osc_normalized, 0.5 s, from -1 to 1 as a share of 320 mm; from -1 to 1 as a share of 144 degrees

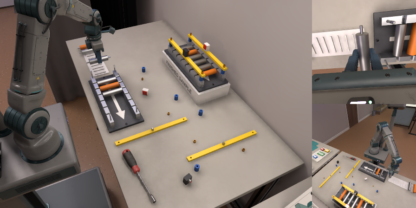R 398 357 101, 1 1 -100, 0 -100 -1, 25. Base. Camera 234 -697 843, 29 63 -72, 91 -41 1

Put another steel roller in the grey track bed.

[0.005, -0.438, 0.041, 0.000, 0.000, 0.000, 0.99, 0.000, 0.000, 0.000]
